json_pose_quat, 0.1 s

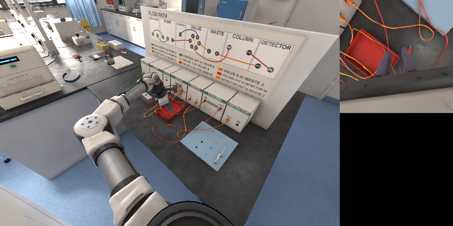R 812 229 116, 20 -39 -90, -89 -46 0, 26. Base. Head 20 44. Camera 247 29 660, 67 25 -69, 35 -94 0
{"arm": {"position": [0.812, 0.229, 0.116], "rotation": [0.117, 0.832, -0.506, 0.193], "gripper": 0.026}, "base": [0.000, 0.000, 0.000], "head": [0.355, 0.767]}

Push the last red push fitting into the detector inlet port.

{"arm": {"position": [0.801, 0.226, 0.097], "rotation": [0.141, 0.785, -0.572, 0.193]}}
